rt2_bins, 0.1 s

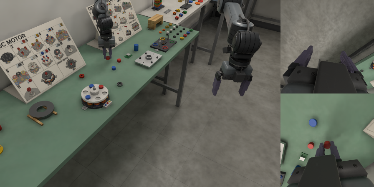R 41 -363 48, 0 0 -100, 12 -99 0, 23. L 570 169 228, 0 0 -100, 0 -100 0, 94. Base. Camera 1244 -185 788, -76 2 -65, 0 100 3

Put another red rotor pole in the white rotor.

0 140 127 135 128 128 128 207 128 128 128 128 128 128 0 128 128 128
